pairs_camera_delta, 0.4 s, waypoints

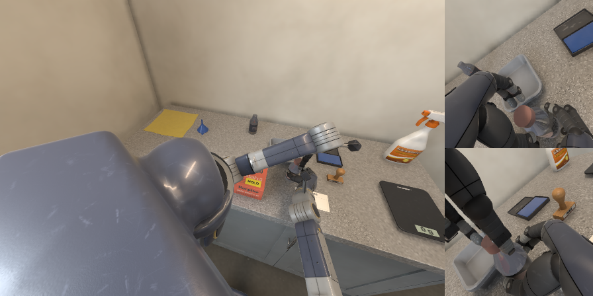R 304 97 692, -22 -30 93, 97 -18 18, 40, tips 15 19 124, 24 74 126, 6 74 125, -10 43 56, -22 41 51. L 302 48 650, 0 72 69, -17 68 -71, 48, tips 16 -15 124, 24 -77 126, 5 -77 126, -10 -41 59, -22 -41 54. Camera 611, 0 -72 -69

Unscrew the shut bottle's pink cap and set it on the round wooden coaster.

R: position x=+0 y=+3 z=+2 rotation rx=-0.3 ry=-0.3 rz=+0.0 grip=-15 thumb thumb_x=+3 thumb_y=+32 thumb_z=-10 index index_x=-3 index_y=-17 index_z=-4 middle middle_x=-1 middle_y=-17 middle_z=-6 ring ring_x=+0 ring_y=-1 ring_z=+0 little little_x=+1 little_y=-1 little_z=+1 | L: position x=-2 y=+0 z=+0 rotation rx=-0.1 ry=+30.8 rz=+29.7 grip=+1 thumb thumb_x=-1 thumb_y=+1 thumb_z=+0 index index_x=+0 index_y=-1 index_z=+0 middle middle_x=+0 middle_y=-1 middle_z=+0 ring ring_x=+0 ring_y=+0 ring_z=+4 little little_x=+1 little_y=+1 little_z=+5
